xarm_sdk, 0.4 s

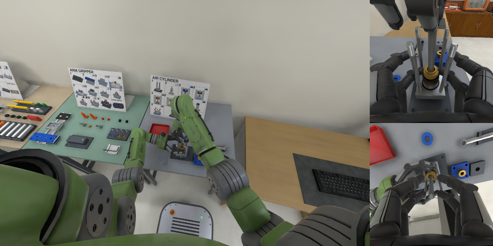R 475 76 183, -1 0 -100, -24 -97 0, 23, tips 19 -20 147, 18 19 147, -18 20 147, -18 -20 146. L 458 82 100, 0 -97 -26, -100 0 0, 74, tips 18 45 147, 18 -45 147, -18 -22 147, -18 22 147. Base. Camera 106 12 832, 58 8 -81, 14 -99 0
right.set_servo_cartesian([474.9, 76.0, 183.2, 180.0, 0.3, -14.0])
right.set_gripper_position(154)
right.move_thumb(18.8, -19.6, 147.0)
right.move_index(18.4, 19.3, 146.7)
right.move_middle(-18.4, 19.7, 146.6)
right.move_ring(-18.4, -19.6, 146.4)
left.set_servo_cartesian([458.4, 82.4, 100.1, 179.8, -75.1, -89.8])
left.set_gripper_position(500)
left.move_thumb(18.4, 45.3, 146.7)
left.move_index(18.4, -44.9, 146.6)
left.move_middle(-18.4, -22.4, 146.6)
left.move_ring(-18.4, 21.5, 147.2)
base.move(0.0, 0.0, 0.0)

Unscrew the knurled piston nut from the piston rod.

right.set_servo_cartesian([475.3, 77.6, 183.3, 179.8, 0.1, -8.2])
right.set_gripper_position(155)
right.move_index(18.4, 19.9, 147.3)
right.move_middle(-18.4, 19.6, 146.6)
right.move_ring(-18.4, -20.0, 146.1)
left.set_servo_cartesian([458.3, 82.3, 100.7, 179.9, -75.1, -89.9])
left.set_gripper_position(501)
left.move_thumb(18.4, 45.3, 146.6)
left.move_index(18.4, -45.4, 146.6)
left.move_middle(-18.4, -13.1, 143.8)
left.move_ring(-18.4, 11.0, 143.9)
